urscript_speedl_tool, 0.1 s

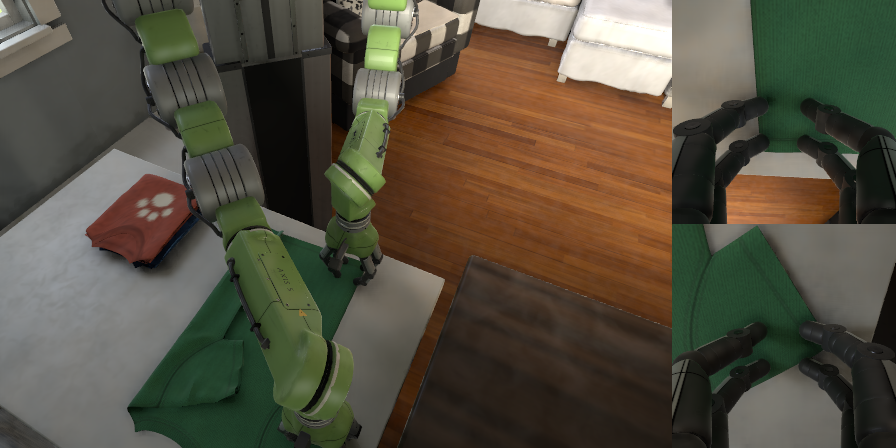R -25 714 177, 0 100 0, 91 0 -41, 26, tips 18 -21 146, 18 21 146, -18 21 147, -18 -21 146. L 28 715 484, 0 100 0, -91 0 41, 26, tips 18 21 146, 18 -21 146, -18 -21 146, -18 20 146. Base. Camera 1490, 0 76 65, 100 0 0

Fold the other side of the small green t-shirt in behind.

speedl(in_tool([0.000, 0.000, 0.003, 0.00, 0.00, 0.00]), a=5) # right
rq_move(209) # right
set_thumb([0.000, 0.028, -0.014]) # right
set_index([0.000, -0.039, -0.015]) # right
set_middle([0.000, -0.047, -0.012]) # right
set_ring([0.000, 0.039, -0.014]) # right
speedl(in_tool([0.002, 0.004, 0.000, 0.00, 0.00, 0.00]), a=5) # left
rq_move(211) # left
set_thumb([-0.001, -0.033, -0.004]) # left
set_index([0.000, 0.047, -0.006]) # left
set_middle([0.000, 0.050, -0.006]) # left
set_ring([0.000, -0.049, -0.015]) # left
set_base([0.000, 0.000, 0.00])
